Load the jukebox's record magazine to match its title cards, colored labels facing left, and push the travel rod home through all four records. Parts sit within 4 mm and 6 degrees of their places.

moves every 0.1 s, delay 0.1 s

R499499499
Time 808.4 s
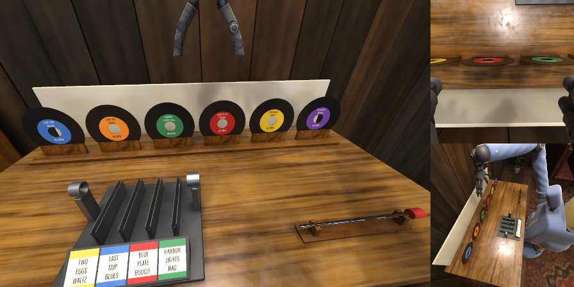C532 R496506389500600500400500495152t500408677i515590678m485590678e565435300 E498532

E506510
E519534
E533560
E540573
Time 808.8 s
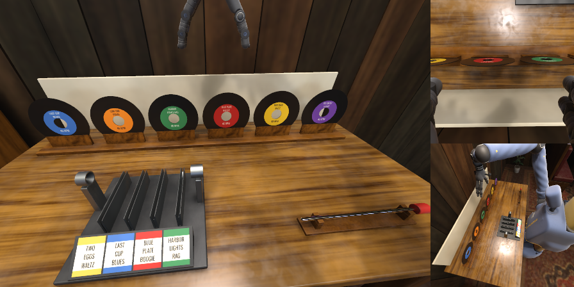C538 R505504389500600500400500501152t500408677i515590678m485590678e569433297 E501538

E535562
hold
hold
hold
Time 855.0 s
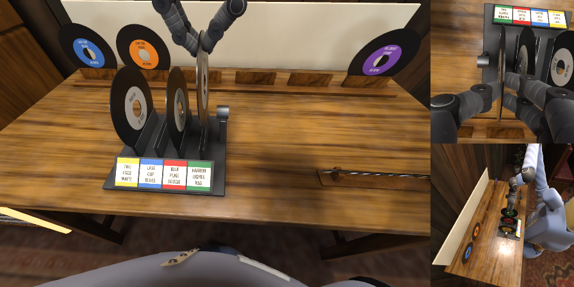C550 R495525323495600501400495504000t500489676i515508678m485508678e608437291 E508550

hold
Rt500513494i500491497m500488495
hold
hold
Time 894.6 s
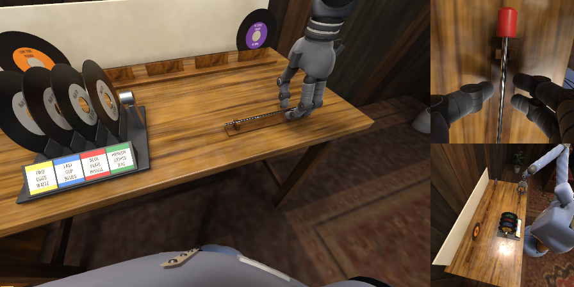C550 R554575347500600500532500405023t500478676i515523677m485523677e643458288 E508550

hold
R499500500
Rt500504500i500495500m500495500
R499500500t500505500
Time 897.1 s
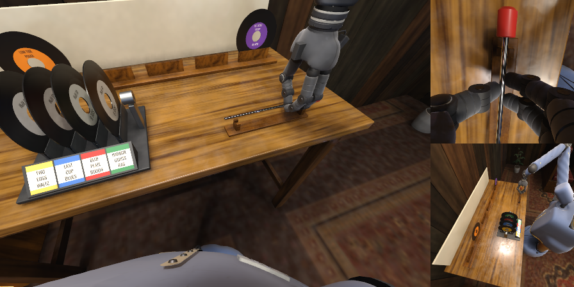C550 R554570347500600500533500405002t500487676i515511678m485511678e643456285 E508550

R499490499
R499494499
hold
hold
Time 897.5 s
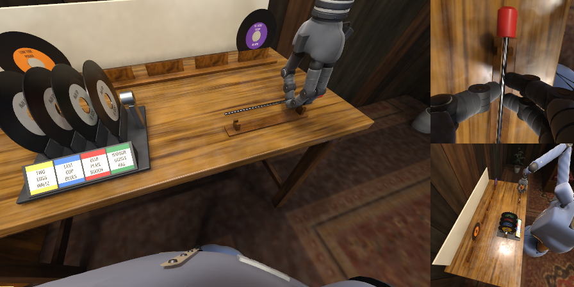C550 R554567347500600500533500405002t500487676i515511678m485511678e643455284 E508550

hold
R497498500
R494497501
R489495503e492496504
R486494504
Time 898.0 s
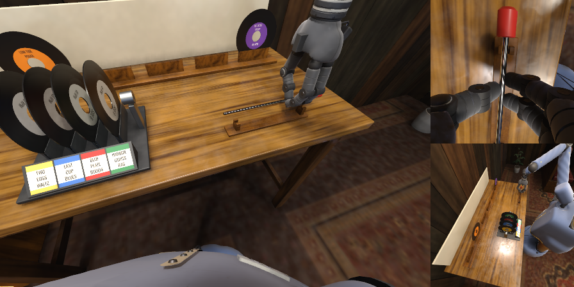C550 R552567347500600500533500405002t500487676i515511678m485511678e640454286 E508550

R482493505
R479493506
R478493506
R477493506e483494510
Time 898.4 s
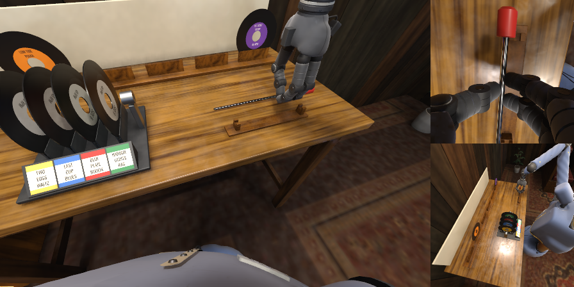C550 R545564350500600500533500405002t500487676i515511678m485511678e634452290 E508550

R477493505
R476493504
R477494504
R477494504
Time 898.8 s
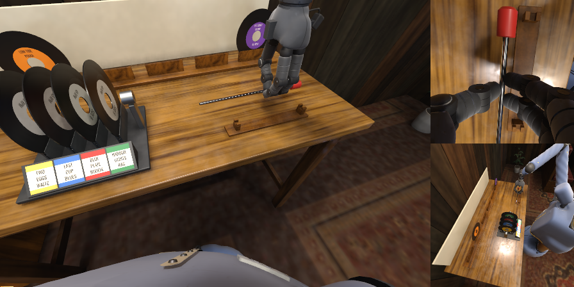C550 R536562352500600500533500405002t500487676i515511678m485511678e626449294 E508550

R477495503
R476495502e483495509
R475494501
R475494501
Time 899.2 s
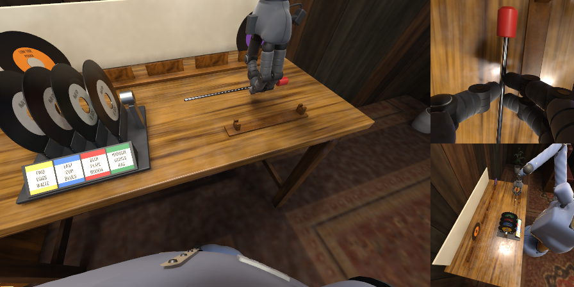C550 R526561353500600500532500405001t500487676i515511678m485511678e618447298 E508550

R476496501
R476496501
R476495500
R476496498e483497507
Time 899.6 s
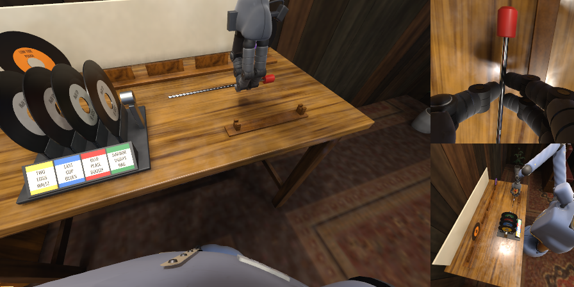C550 R516559354500600500532500405001t500487676i515511678m485511678e611446302 E508550

R476497498
R476497498
R479498498
R482498498
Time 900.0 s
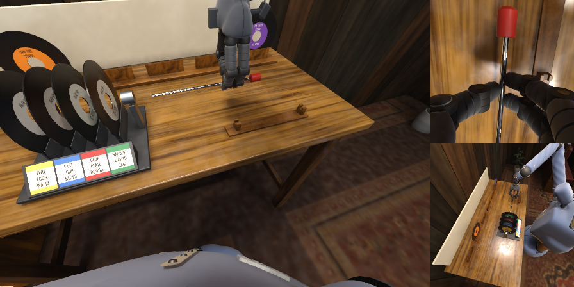C550 R507558354500600500533500405001t500487676i515511678m485511678e604444305 E508550

R487498497
R491498498
R495499498
hold
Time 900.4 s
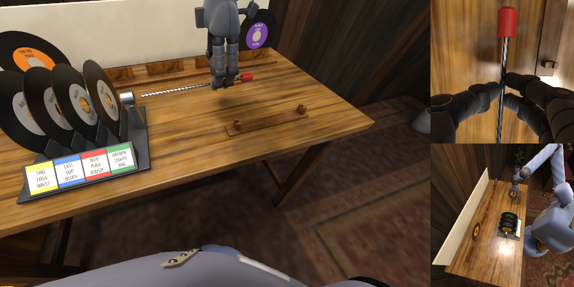C550 R502558353500600500533500405001t500487676i515511678m485511678e601444306 E508550

hold
hold
R498498499
R497497499
R495497498500499500500
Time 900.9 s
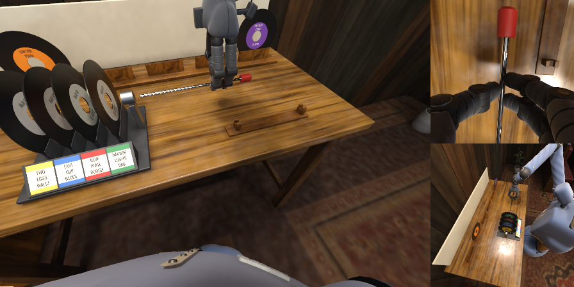C550 R502558353500600500533500405001t500487676i515511678m485511678e601444306 E508550

R494497497
R492497496
R491497496
R490498496e493498501
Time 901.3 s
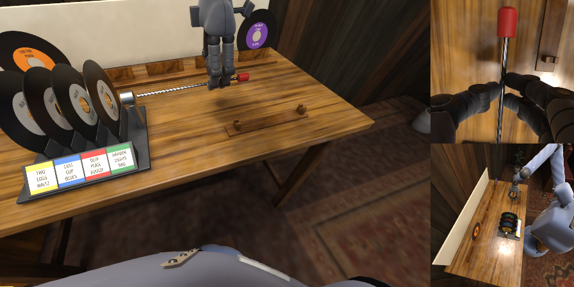C550 R500557352500600500533500406001t500487676i515511678m485511678e599444307 E508550

R490499496
R490499495
R490499495
R490499496
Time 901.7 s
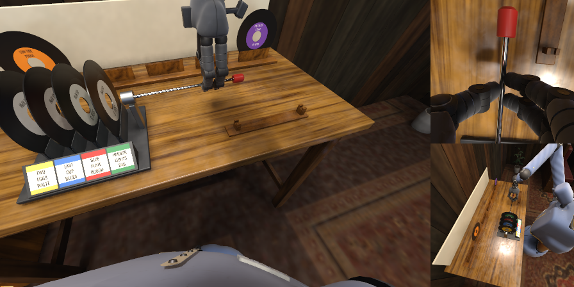C550 R496557350500600500533500406001t500487676i515511678m485511678e597443307 E508550

R490499497
R490499497
R490498496
R491498496
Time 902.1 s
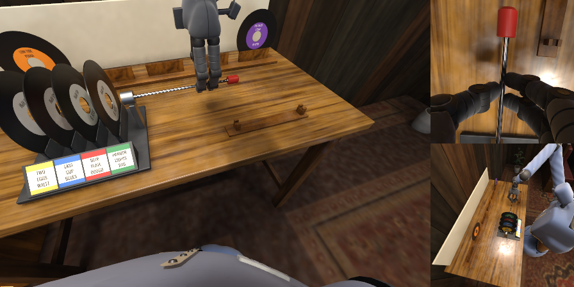C550 R492557349500600500533500406001t500487676i515511678m485511678e594443308 E508550

R492498497
R494499498
hold
R498499499
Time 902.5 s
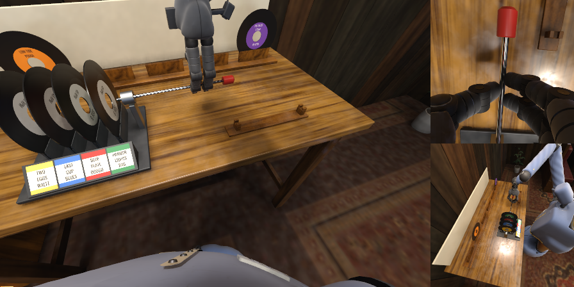C550 R490557348500600500533500406001t500487676i515511678m485511678e592443309 E508550

hold
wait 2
R497499499
R495499498
R492499497
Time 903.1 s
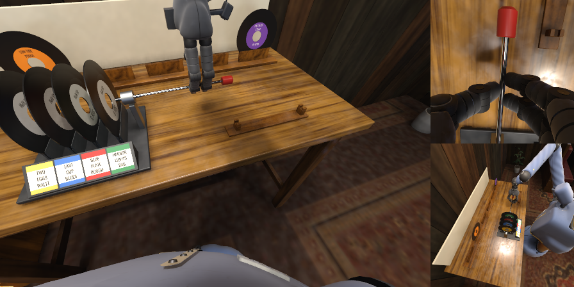C550 R489557348500600500533500406001t500487676i515511678m485511678e591443309 E508550

R489499495
R486499495e489498502
R485499494
R484499494
